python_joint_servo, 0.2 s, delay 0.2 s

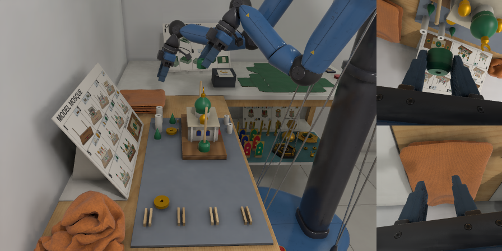R joints 11 20 80 7 -81 -21, 624 -297 129, 33 6 -94, -17 99 0, 40. L joints -52 14 110 -32 -107 52, 453 -75 271, 54 14 -83, -25 97 1, 39. Torso joints 785. Base. Camera 556 904 574, -4 -86 -51, -100 4 2
right.servo_j([0.197, 0.351, 1.393, 0.125, -1.420, -0.369])
right.gripper.move(0.040)
left.servo_j([-0.904, 0.251, 1.921, -0.564, -1.862, 0.902])
left.gripper.move(0.039)
torso.move(0.785)
base.move(0.000, 0.000, 0.000)

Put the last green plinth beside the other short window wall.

right.servo_j([0.198, 0.351, 1.393, 0.127, -1.419, -0.370])
left.servo_j([-0.927, 0.225, 1.793, -0.554, -1.741, 1.015])
left.gripper.move(0.001)
